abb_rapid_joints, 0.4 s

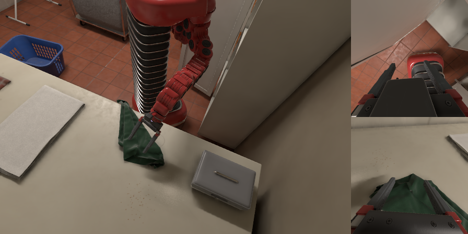R joints 88 27 27 9 -4 -25 -166, -394 -703 989, -66 -33 -67, -45 89 0, 80. L joints -6 4 -34 36 -88 -38 -50, 407 169 697, 0 0 -100, 0 -100 0, 80. Torso joints 566. Camera -451 -1032 1750, 29 45 -84, 92 -38 12
T_ROB_R: MoveAbsJ [87.8,27.1,27.0,9.5,-3.8,-25.4,-165.6], vmax, fine, tool0;
T_ROB_R: g_MoveTo 80.0;
T_ROB_L: MoveAbsJ [-5.7,4.4,-34.2,35.9,-88.3,-38.4,-50.0], vmax, fine, tool0;
T_ROB_L: g_MoveTo 80.0;
Set_torso [566.3];

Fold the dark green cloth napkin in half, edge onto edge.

T_ROB_R: MoveAbsJ [92.2,27.9,21.8,6.5,-20.6,-22.8,-148.4], vmax, fine, tool0;
T_ROB_R: g_MoveTo 28.8;
